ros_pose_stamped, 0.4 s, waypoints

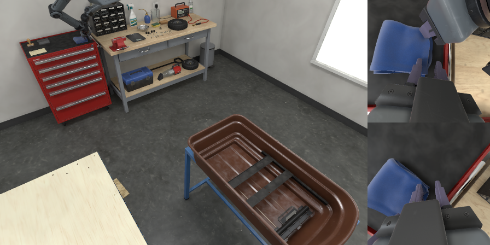R 572 -59 997, 41 10 -91, 45 -89 10, 31. L 472 -23 998, 58 -35 -74, -42 -90 10, 33. Base. Camera -1779 1496 2049, 40 -62 -68, -84 -55 0
right_pose: {position: {x: 0.5716, y: -0.0587, z: 0.9967}, orientation: {x: -0.947, y: -0.239, z: -0.215, w: 0.001}}
right_gripper: {position: 0.0315}
left_pose: {position: {x: 0.4719, y: -0.0231, z: 0.9982}, orientation: {x: 0.914, y: -0.182, z: 0.343, w: 0.121}}
left_gripper: {position: 0.0330}
base: {forward: 0.0000, left: 0.0000, turn_left: 0.000}

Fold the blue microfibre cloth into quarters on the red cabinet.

right_pose: {position: {x: 0.5742, y: -0.0647, z: 1.0000}, orientation: {x: -0.947, y: -0.239, z: -0.214, w: 0.002}}
left_pose: {position: {x: 0.4698, y: -0.0291, z: 1.0017}, orientation: {x: 0.914, y: -0.183, z: 0.342, w: 0.121}}
base: {forward: 0.0001, left: 0.0000, turn_left: 0.000}
